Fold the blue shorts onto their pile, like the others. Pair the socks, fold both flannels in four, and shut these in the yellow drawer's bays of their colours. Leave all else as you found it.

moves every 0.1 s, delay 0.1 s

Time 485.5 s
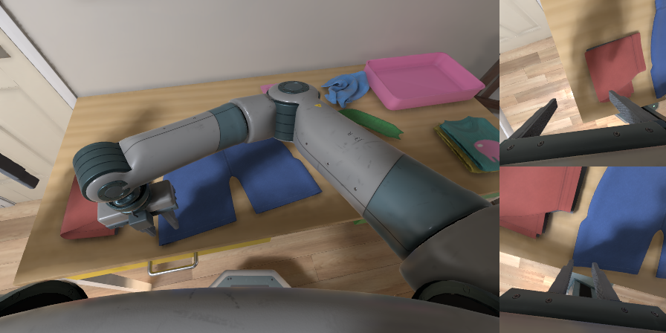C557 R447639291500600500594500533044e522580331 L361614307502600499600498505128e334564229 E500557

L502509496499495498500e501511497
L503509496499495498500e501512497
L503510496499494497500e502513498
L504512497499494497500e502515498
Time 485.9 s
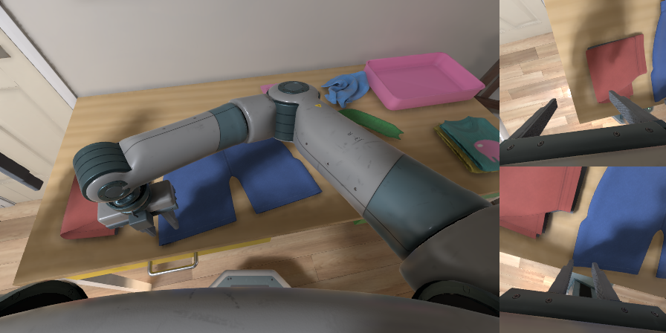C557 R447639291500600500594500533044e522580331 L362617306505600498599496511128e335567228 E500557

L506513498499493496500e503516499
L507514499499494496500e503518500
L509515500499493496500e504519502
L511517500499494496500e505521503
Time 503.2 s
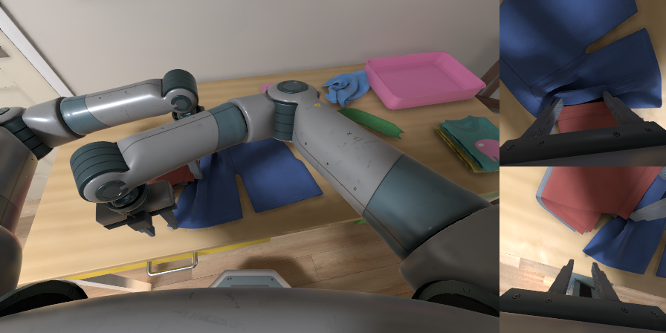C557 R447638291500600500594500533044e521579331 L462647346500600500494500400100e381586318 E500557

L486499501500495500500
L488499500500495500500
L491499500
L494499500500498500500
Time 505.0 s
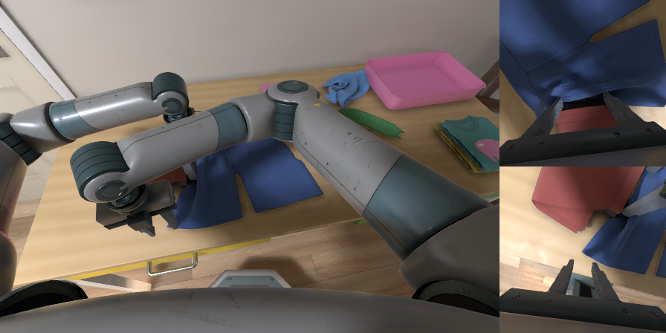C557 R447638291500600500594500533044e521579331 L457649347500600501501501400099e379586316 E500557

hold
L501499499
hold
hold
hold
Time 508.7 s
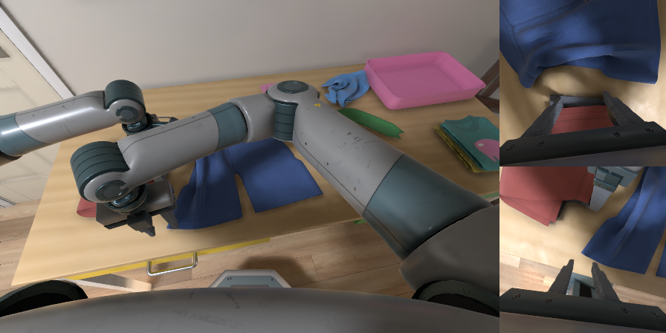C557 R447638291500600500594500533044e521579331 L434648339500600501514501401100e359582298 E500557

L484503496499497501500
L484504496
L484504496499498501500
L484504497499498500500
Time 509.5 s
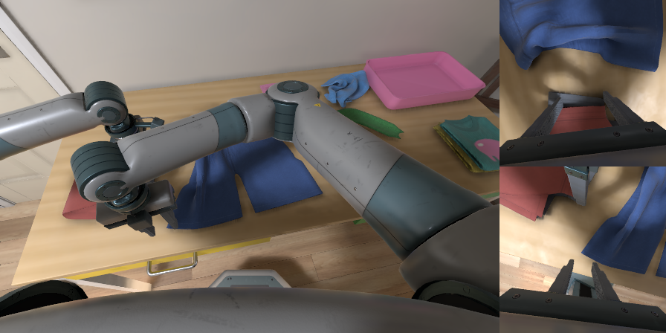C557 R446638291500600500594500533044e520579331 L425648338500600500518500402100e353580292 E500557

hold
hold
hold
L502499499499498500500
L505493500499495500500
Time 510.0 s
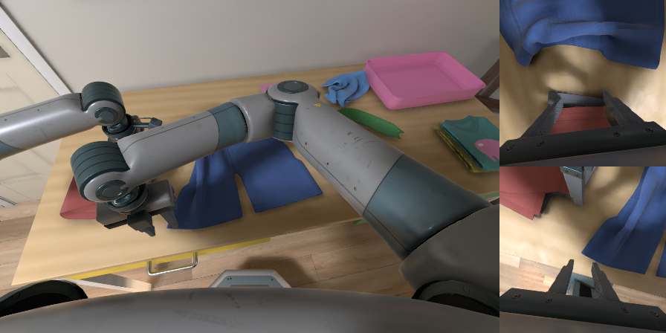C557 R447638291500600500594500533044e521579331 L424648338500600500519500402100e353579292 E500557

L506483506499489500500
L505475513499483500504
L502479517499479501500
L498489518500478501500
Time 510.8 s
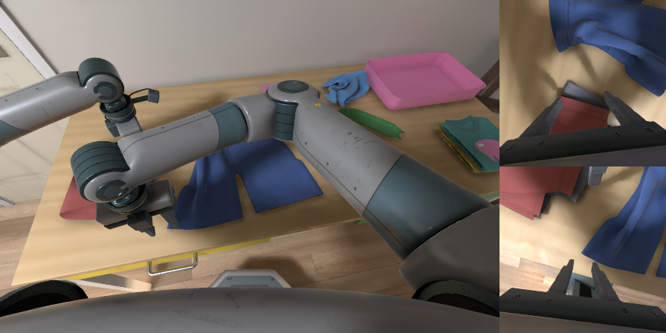C557 R447638291500600500594500533044e521579331 L421642348500600499559499420104e356578296 E500557

L476498519500478500500e496494497
L473499518500478501505
L470499518500478501500
L470499517501478501500
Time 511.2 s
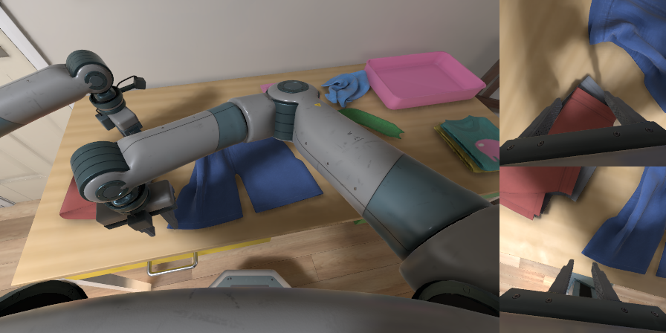C557 R447638291500600500594500533044e521579331 L412641355499600498579500439109e354576294 E500557

L470499517501478500500
L471500516501478500500
L472499515501478501500
L473498515501478501500
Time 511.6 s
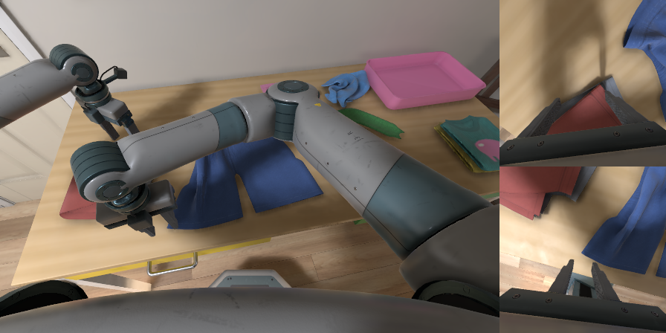C557 R447638291500600500594500533044e521579331 L400642362500600499594500466109e353575292 E500557

L475497514500478501500
L478497513500478501500
L482498511500478501500
L486500510501478501500
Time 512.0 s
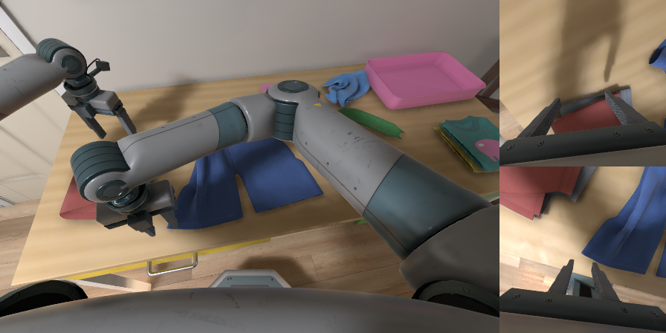C557 R447638291500600500594500533044e521579331 L393641366499600498599500489109e353575292 E500557

L490502508501480501500
L495506506501482500500
L498515504501486500500
L499523502500490500500
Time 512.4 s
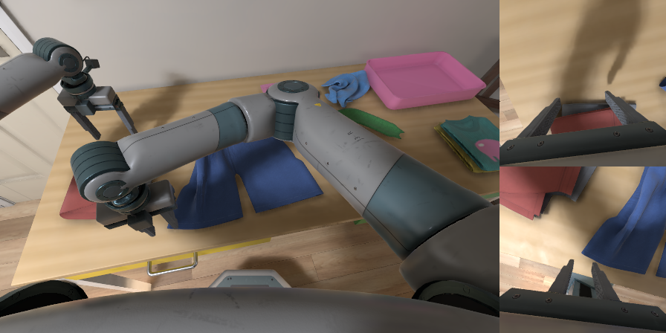C557 R447638291500600500594500533044e521579331 L390644369500600499599500512109e354577293 E500557

L499524501500493501500
L500519500
L501510500501498500500
L501504499501499500500
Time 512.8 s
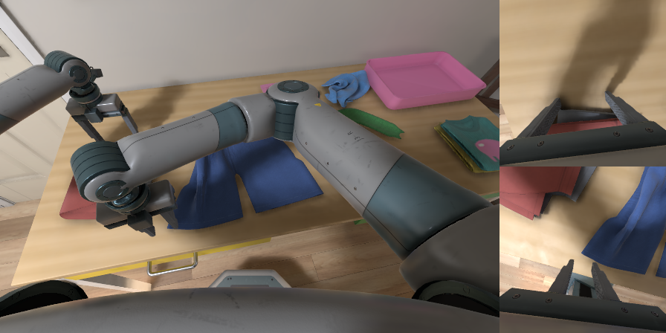C557 R447638291500600500594500533044e521579331 L390651369499600499598501519109e355580293 E500557

hold
hold
L501498496
L502498493
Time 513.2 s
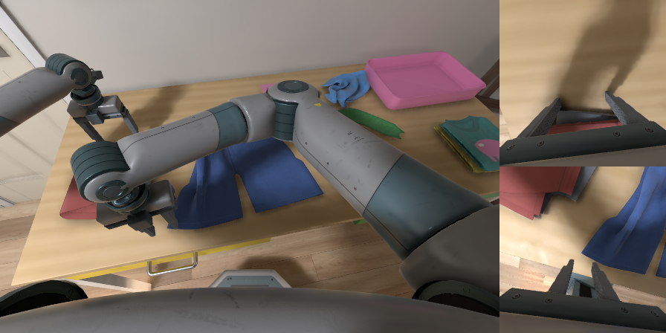C557 R447638291500600500594500533044e521579331 L390651369499600499598501519109e354580292 E500557

L503497488e496496495
L504497486
L505497484
L505498483
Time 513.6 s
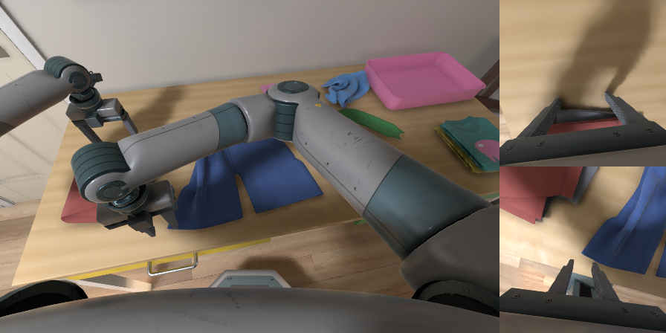C557 R447639291500600500594500533044e521580331 L391651365499600500598501519109e352579290 E500557

L505498483
L505498483
L505498483
L505498484
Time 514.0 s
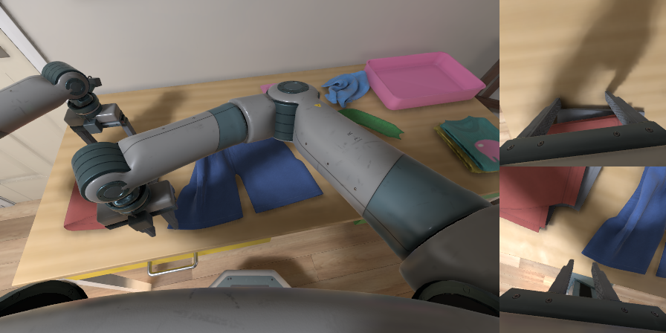C557 R447639291500600500594500533044e521580331 L392651360499600500598501519109e350579286 E500557

L505498484
L504498484
L504498484
L505498484
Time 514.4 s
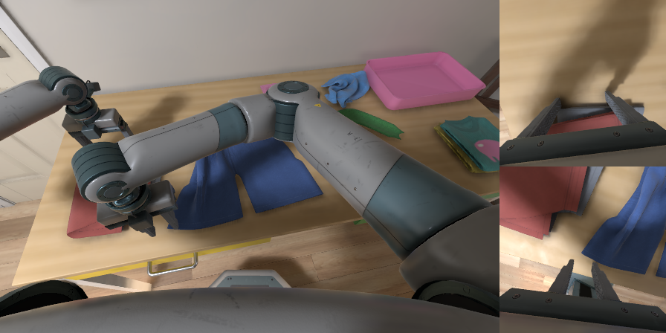C557 R447639291500600500594500533044e521580331 L393651354499600500598501519109e348578283 E500557

L505498485
L504498486
L504498489500500499500
L503499492
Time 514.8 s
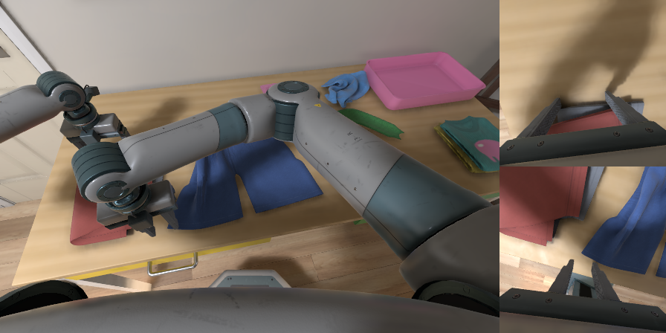C557 R447639291500600500594500533044e521580331 L394651350499600500598501519109e347577280 E500557

hold
hold
L501499498
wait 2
L501494504500502500500
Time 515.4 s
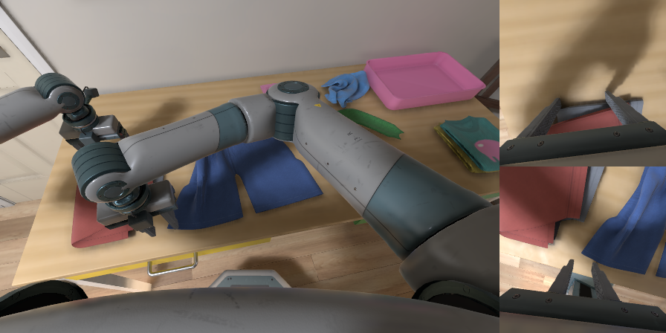C557 R447639291500600500594500533044e521580331 L395651349500600500598500518109e346577280 E500557

L502489508500505500503
L505480508500511500500
L508474504500517500493
L512475501500520500500
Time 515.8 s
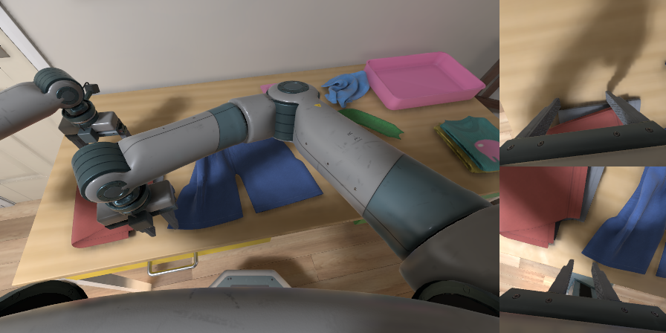C557 R447639291500600500594500533044e521580331 L396645351500600500600500507108e347576282 E500557

L515481499500522500500
L517490497500522500500
L519496496500522500500
L520498494500522500500
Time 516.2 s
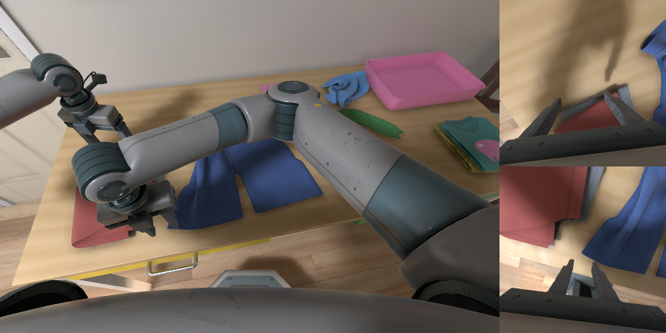C557 R447639291500600500594500533044e521580331 L400641351500600500599500483104e348575285 E500557

L522498492500522500500e504500509
L523498491500522500500
L524498490500521500503
L525499489500521500500
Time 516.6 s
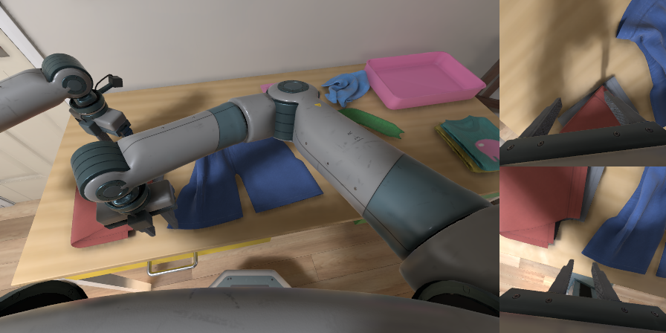C557 R447638291500600500594500533044e521579331 L409640348500600500589500454105e350574288 E500557

L526500487500522500500
L527500485500522500495
L526500485500522500500
L525499485500522500500
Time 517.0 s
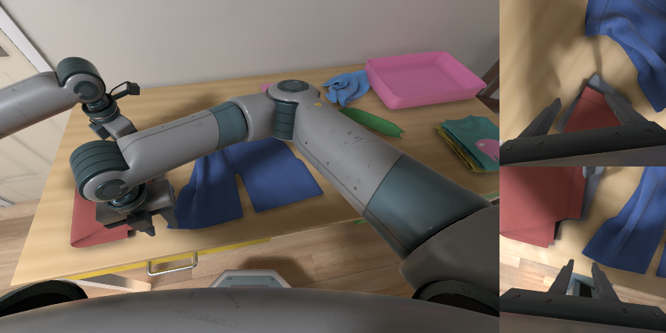C557 R447638291500600500594500533044e521579331 L418640344499600500573501432102e352576291 E500557

L526499486500522500500
L526499486500522500500
L525500487499521500500
L524499487499522500500
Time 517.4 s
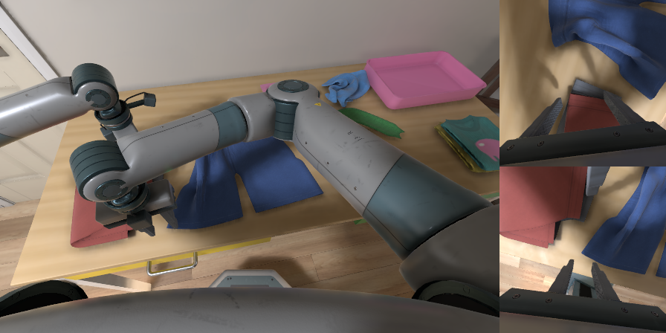C557 R447638291500600500594500533044e521579331 L426640340499600500555501417102e355578295 E500557

L522499488500522500503
L520499489500522500500
L517500491500521500497
L514504493500519500500
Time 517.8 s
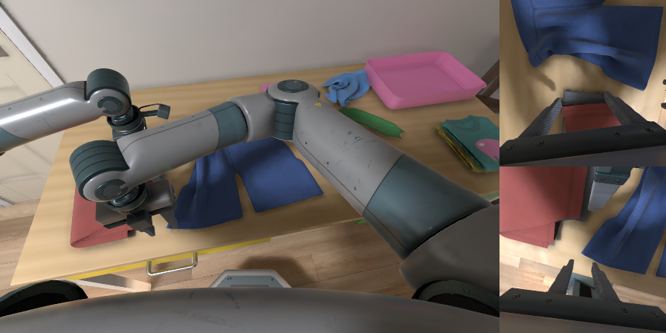C557 R447638291500600500594500533044e521579331 L434640335499600500528500404100e358579298 E500557

L512508495500516500500
L509512497500512500500
L506512499500508500500
L504509499500505499500
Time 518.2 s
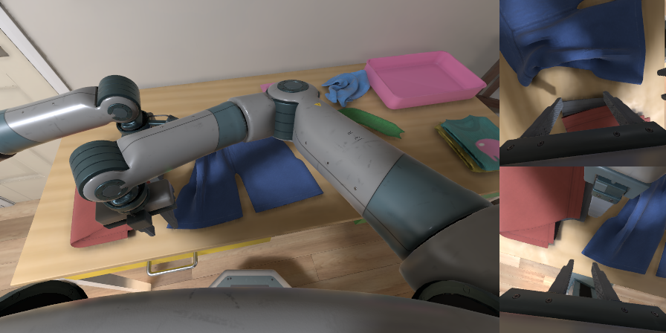C557 R447638291500600500594500533044e521579331 L437644334499600500512500401100e360581300 E500557

hold
hold
hold
L501502499
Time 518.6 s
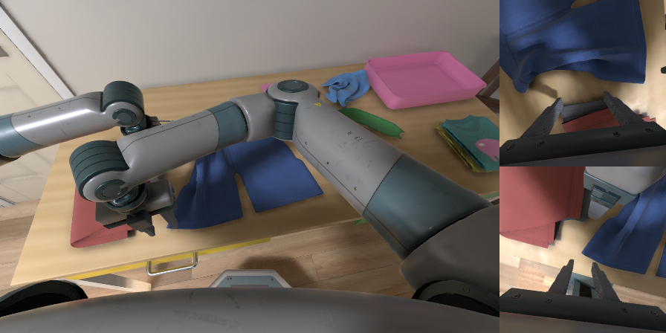C557 R447638291500600500594500533044e521579331 L437645334500600500509500400100e360582300 E500557

L501505499500499501500
L500509498
L499510498
L498507498
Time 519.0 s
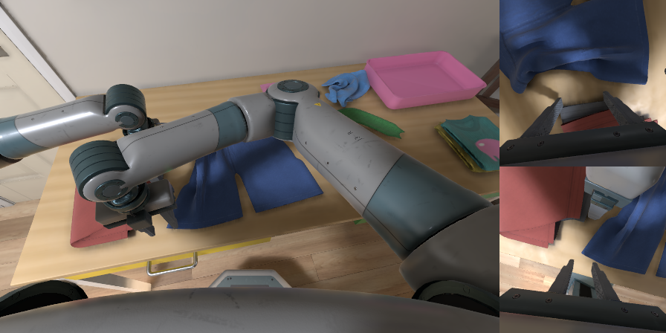C557 R447638291500600500594500533044e521579331 L437649334499600500510500400100e361583299 E500557

L497504498500501500500
L496501498
L494500498
L490499497
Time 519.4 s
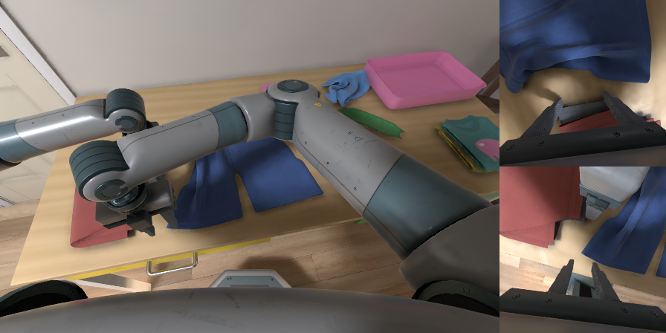C557 R447638291500600500594500533044e521579331 L435650334500600500509500400100e359584298 E500557

L487499497500501501500
L486500497
L487500498
L488500499
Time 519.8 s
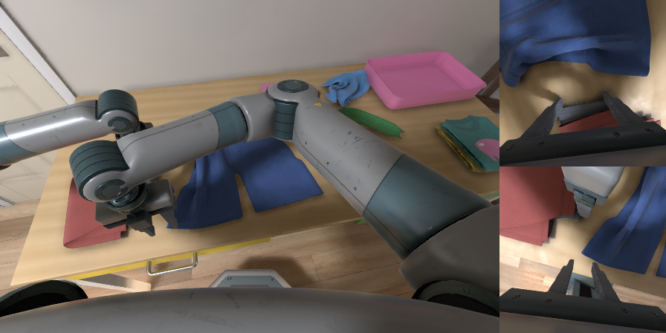C557 R447638291500600500594500533044e521579331 L431650333499600500508500400100e356582294 E500557

L491499499500501500500
L495499499
hold
hold
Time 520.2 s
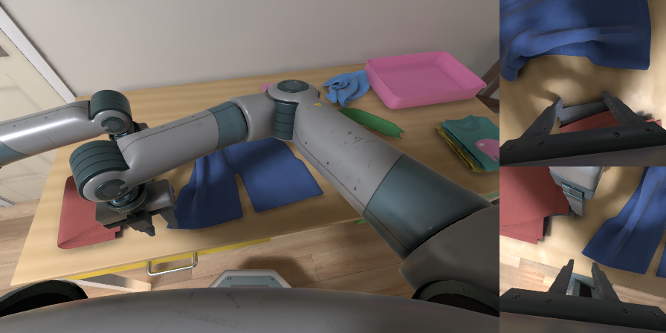C557 R447638291500600500594500533044e521579331 L428650333499600500508500400100e355581292 E500557

hold
L505493499501499500503e502496503
L509486500501496500490e503494507
L510475502501489500500
L509467503500483500479
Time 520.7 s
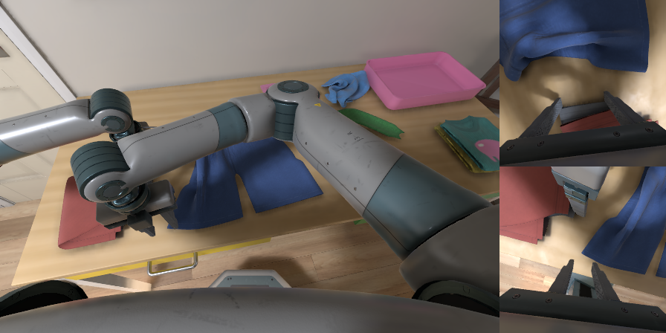C557 R447638291500600500594500533044e521579331 L431647333500600501513501401090e356580294 E500557

L506461506500479500500
L505462507500478500496
L504470510500477500500
L505480510500477500497
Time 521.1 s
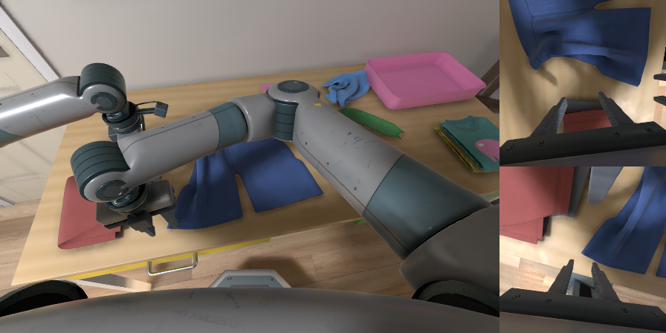C557 R447638291500600500594500533044e521579331 L432634336500600501539501408078e357576298 E500557

L505486512500477500500
L506489513500477500496
L507490515500477500500
L507490516500477500500
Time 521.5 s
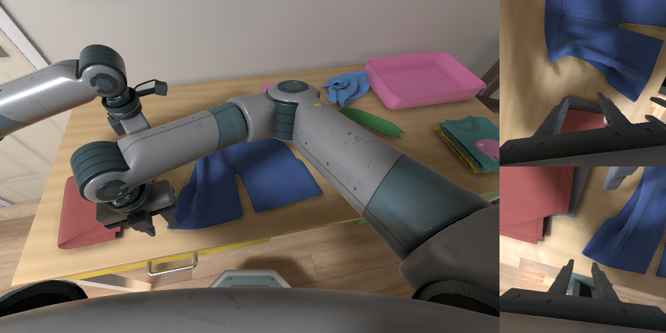C557 R447638291500600500594500533044e521579331 L434630341500600500563500423071e360575302 E500557

L507491516500477500500
L507492517501477500494
L507493518501477500500
L508494519501477500497
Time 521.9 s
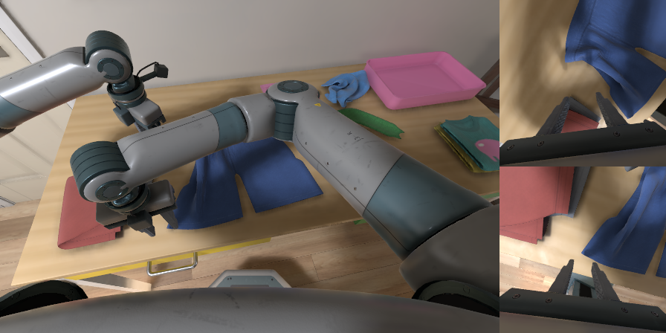C557 R447638291500600500594500533044e521579331 L436627347500600501583501444065e364575306 E500557

L508494521500477500500
L508495522500477500497e512493514
L508495524500477500500e512491515
L509495525501477500497
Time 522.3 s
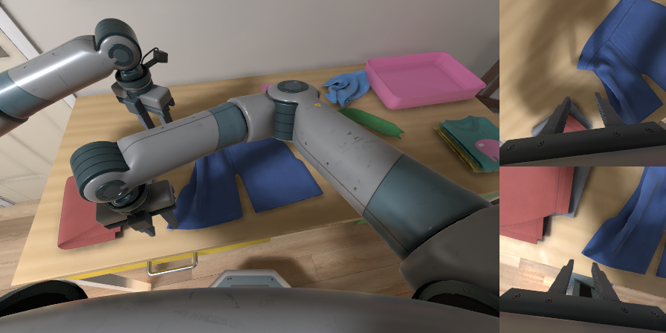C557 R447638291500600500594500533044e521579331 L439625356500600500596500473056e368573311 E500557

L509495525501477500500
L509494526501477500497
L510495528500477500500
L510496529500478500500
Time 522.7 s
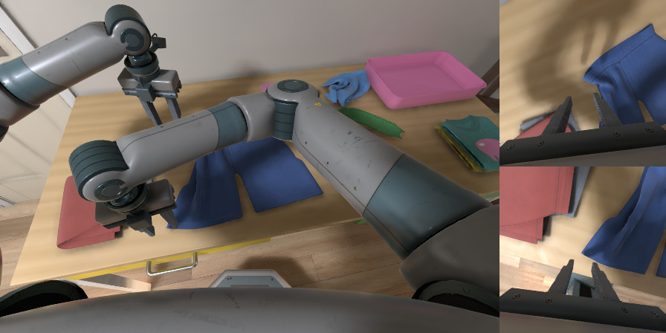C557 R447638291500600500594500533044e521579331 L441624365500600500600500498053e374572317 E500557

L510497529501479500500
L509498526501482500497
L507499520501486500500
L506499514501490500500
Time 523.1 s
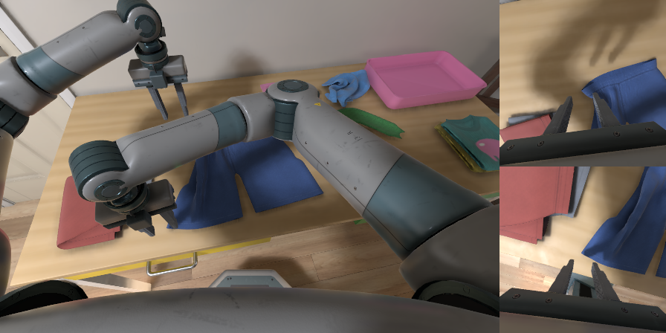C557 R447638291500600500594500533044e521579331 L444623374500600500598500521050e380572321 E500557

L504499508501494500500
hold
hold
hold
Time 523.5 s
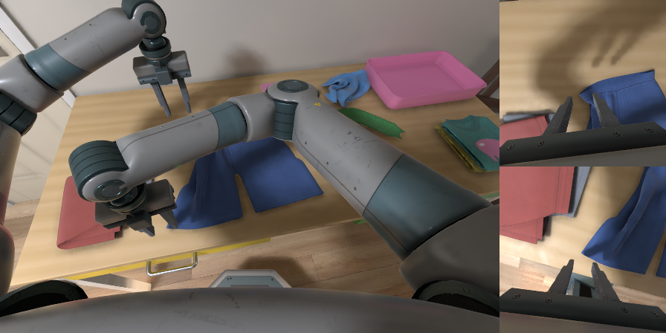C557 R447638291500600500594500533044e521579331 L445623377500600500597500526050e382573323 E500557

R503499503500502500500 L504503497500497501503
R505500507500505500500 L507507495500495501497
R507501512500508500500 L512513492500492500500
R508503514500510500500 L513517491500489500493
R507504514500512500500 L514521491500488500500
